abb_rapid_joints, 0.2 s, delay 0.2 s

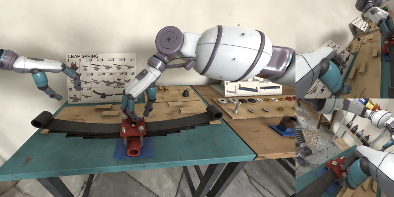R joints 135 41 -85 110 125 -71 -47, 598 -3 126, 1 0 -100, -40 91 0, 22, tips 21 37 153, 33 79 155, 9 79 155. L joints -23 105 70 110 116 -46 -20, 718 298 170, 17 -20 -97, -63 73 -26, 57, tips 21 -19 153, 30 -97 155, 6 -96 155. Torso joints 267. Base. Head -4 31. Camera 271 -7 389, 85 -6 -52, -7 -100 0
T_ROB_R: MoveAbsJ [135.1,41.2,-84.8,110.4,125.3,-70.8,-46.6], vmax, fine, tool0;
T_ROB_R: g_MoveTo 22.0;
T_ROB_R: Set_thumb [21.2,36.8,153.1];
T_ROB_R: Set_index [33.4,79.4,154.7];
T_ROB_R: Set_middle [9.3,79.2,154.6];
T_ROB_L: MoveAbsJ [-22.6,105.5,70.4,110.4,116.3,-46.4,-19.5], vmax, fine, tool0;
T_ROB_L: g_MoveTo 57.0;
T_ROB_L: Set_thumb [21.3,-19.0,152.9];
T_ROB_L: Set_index [29.9,-96.7,154.8];
T_ROB_L: Set_middle [5.8,-96.1,154.7];
Set_torso [267.3];
Set_base [0.0,0.0,0.0];
Set_head [-4.0,31.0];

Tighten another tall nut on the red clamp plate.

T_ROB_R: MoveAbsJ [132.7,29.0,-83.2,98.6,133.9,-99.3,-87.6], vmax, fine, tool0;
T_ROB_R: g_MoveTo 22.8;
T_ROB_R: Set_thumb [21.8,36.4,153.6];
T_ROB_R: Set_index [34.2,79.2,153.8];
T_ROB_R: Set_middle [9.3,79.4,154.7];
T_ROB_L: MoveAbsJ [-22.7,105.4,70.3,110.5,116.3,-46.3,-19.7], vmax, fine, tool0;
T_ROB_L: g_MoveTo 56.7;
T_ROB_L: Set_thumb [21.3,-19.3,152.8];
T_ROB_L: Set_index [29.8,-96.6,154.8];
T_ROB_L: Set_middle [5.8,-96.0,154.7];
Set_torso [269.0];
Set_base [0.0,-0.2,0.0];
